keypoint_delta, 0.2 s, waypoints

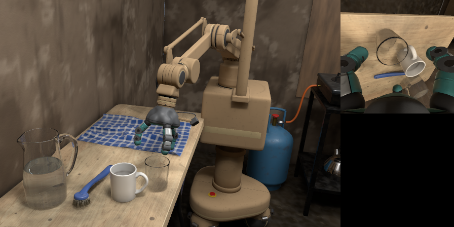R -21 445 914, -16 94 -31, -63 -34 -70, 109, tips 0 -65 120, 56 32 120, -56 32 120. Camera 592, 1 35 94, 100 -4 0

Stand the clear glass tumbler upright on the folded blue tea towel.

R500522497502501503497498497t500500500i500500500m500500500
